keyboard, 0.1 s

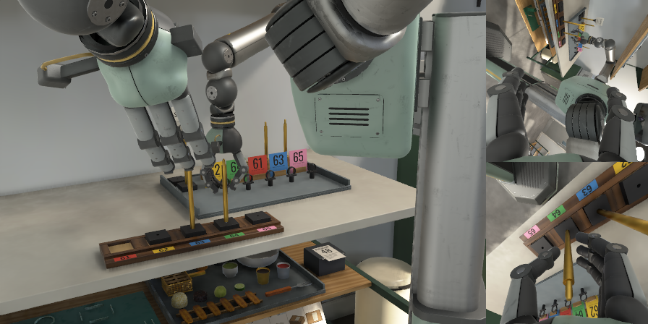R -57 391 1209, 0 100 0, -99 0 11, 25, tips 0 -20 144, 23 22 147, 0 23 146, -23 22 147. L -72 77 556, 17 47 87, -9 -87 49, 126, tips 0 76 145, 23 -74 147, 0 -74 147, -23 -74 147. Base. Camera 527, -1 27 96, 100 3 0

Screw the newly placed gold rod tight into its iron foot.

R> q12 x1
